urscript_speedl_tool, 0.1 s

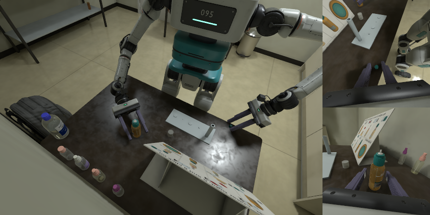R -70 659 343, 48 31 -82, -87 0 -50, 72. L 412 674 419, -57 82 1, 1 0 100, 38. Base. Camera 695, 5 79 61, 100 -6 0

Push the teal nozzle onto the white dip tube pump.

speedl(in_tool([0.000, 0.000, 0.000, 0.00, 0.00, 0.00]), a=5) # right
rq_move(185) # right
speedl(in_tool([0.000, 0.000, 0.000, 0.00, 0.00, 0.00]), a=5) # left
rq_move(236) # left
set_base([0.000, 0.000, 0.00])
